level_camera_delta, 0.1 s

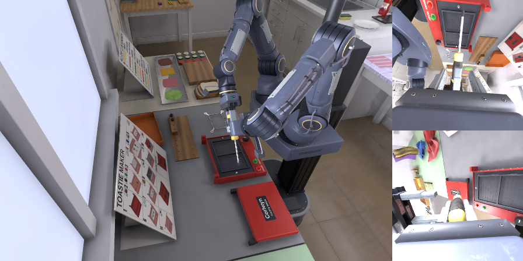R 135 630 685, 14 70 -70, -14 71 69, 29. L 146 594 640, -14 71 69, -98 0 -20, 56. Base. Camera 1691, -1 69 73, 100 1 0

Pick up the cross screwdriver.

R500500500501500500471 L500500498500500500500 B500500500
